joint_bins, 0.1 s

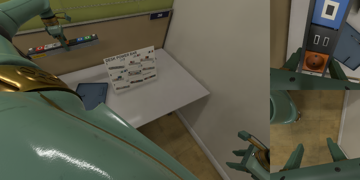R joints 36 67 -52 122 96 -104 7, 346 -318 923, 0 0 -100, 96 -26 0, 58. L joints 36 94 -32 58 131 -112 -26, 289 739 1100, 1 -1 -100, -48 -88 1, 60. Torso joints 398. Base. Head 37 56. Camera 104 46 1423, 45 34 -83, 60 -80 0

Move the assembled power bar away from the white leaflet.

128 128 128 128 128 128 128 134 129 124 131 120 124 126 123 116 128 128 128 128 128 128
